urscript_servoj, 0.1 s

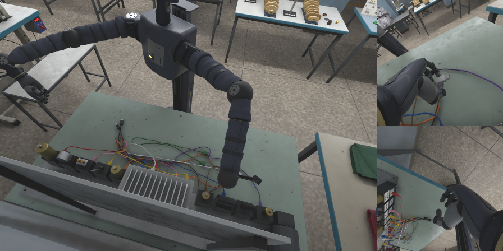R joints 86 29 -80 28 -67 99 -102, 657 -242 154, -24 91 -34, 9 -33 -94, 10, tips 18 29 107, 18 65 108, 6 43 74, -10 41 66, -22 40 59. L joints -53 112 7 62 -63 96 8, 292 681 56, -12 23 -97, 89 46 1, 5, tips 18 -33 106, 19 -60 108, 6 -45 63, -10 -43 56, -22 -42 51. Torso joints 652. Base. Camera 684 677 862, -46 -34 -82, -65 76 5
servoj([1.5050, 0.4992, -1.3934, 0.4947, -1.1624, 1.7278, -1.7866]) # right
rq_move(227) # right
set_thumb([0.018, 0.029, 0.107]) # right
set_index([0.018, 0.065, 0.108]) # right
set_middle([0.006, 0.043, 0.074]) # right
set_ring([-0.010, 0.041, 0.066]) # right
set_little([-0.022, 0.040, 0.059]) # right
servoj([-0.9178, 1.9519, 0.1280, 1.0746, -1.0993, 1.6748, 0.1329]) # left
rq_move(242) # left
set_thumb([0.018, -0.033, 0.106]) # left
set_index([0.019, -0.060, 0.108]) # left
set_middle([0.006, -0.045, 0.063]) # left
set_ring([-0.010, -0.043, 0.056]) # left
set_little([-0.022, -0.042, 0.051]) # left
set_torso([0.652])
set_base([0.000, 0.000, 0.0000])

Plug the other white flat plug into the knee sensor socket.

servoj([1.5050, 0.5006, -1.3933, 0.4983, -1.1623, 1.7271, -1.7846]) # right
set_thumb([0.017, 0.028, 0.106]) # right
set_index([0.018, 0.066, 0.108]) # right
set_middle([0.006, 0.044, 0.074]) # right
servoj([-0.9352, 1.9502, 0.1311, 1.0493, -1.0978, 1.6716, 0.1093]) # left
rq_move(255) # left
set_thumb([0.020, -0.050, 0.096]) # left
set_index([0.022, -0.041, 0.095]) # left
set_little([-0.021, -0.041, 0.052]) # left
set_base([0.000, 0.000, 0.0001])
